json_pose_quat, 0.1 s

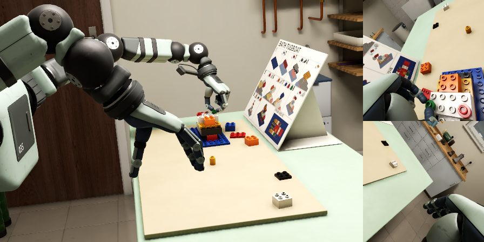R 463 -371 213, 0 0 -100, 98 21 0, 81, tips 13 -10 103, 18 89 104, 3 89 105, -11 90 102. L 603 407 88, -15 -8 -99, -77 64 7, 5, tips 15 -26 91, 15 -48 92, 6 -38 52, -8 -36 46. Base. Camera 496 -1109 490, 0 96 -27, 100 -2 -8
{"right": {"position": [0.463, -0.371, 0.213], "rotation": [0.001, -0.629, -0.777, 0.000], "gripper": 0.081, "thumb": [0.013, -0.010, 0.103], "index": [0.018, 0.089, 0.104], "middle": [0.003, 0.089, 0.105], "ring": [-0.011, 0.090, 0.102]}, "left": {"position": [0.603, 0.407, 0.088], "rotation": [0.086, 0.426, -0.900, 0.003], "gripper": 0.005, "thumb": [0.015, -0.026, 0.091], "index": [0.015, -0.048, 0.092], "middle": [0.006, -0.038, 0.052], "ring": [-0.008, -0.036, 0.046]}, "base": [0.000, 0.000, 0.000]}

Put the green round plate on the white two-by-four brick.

{"right": {"position": [0.464, -0.371, 0.213]}, "left": {"position": [0.602, 0.408, 0.084], "rotation": [0.087, 0.426, -0.900, 0.003], "gripper": 0.000, "thumb": [0.016, -0.033, 0.088], "index": [0.017, -0.042, 0.089], "middle": [0.006, -0.037, 0.053], "ring": [-0.008, -0.036, 0.047]}}
